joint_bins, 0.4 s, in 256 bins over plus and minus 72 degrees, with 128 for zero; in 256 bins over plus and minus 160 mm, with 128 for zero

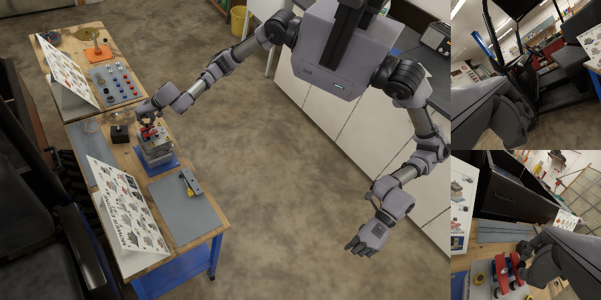R joints -5 40 96 4 -79 75, 415 -582 221, 0 0 -100, 39 -92 0, 2, tips 14 34 123, 21 58 125, 5 45 63, -12 43 56, -28 40 51. L joints -25 42 124 23 -36 24, 436 359 280, 32 -14 -94, -94 9 -34, 0, tips 21 -44 80, 20 -47 125, 5 -44 74, -11 -40 66, -27 -37 60. Torso joints 676. Base. Camera 1036 167 1256, -55 -30 -78, -57 81 9

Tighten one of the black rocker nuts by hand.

136 122 123 121 116 139 0 129 129 128 128 128 128 128 128 128 128 128 128 128 128 128 128 128 128 128 128 128 0 128 128 128 128 128 128 128 128 128 128 128 128 128 128 128 128 128 128 128
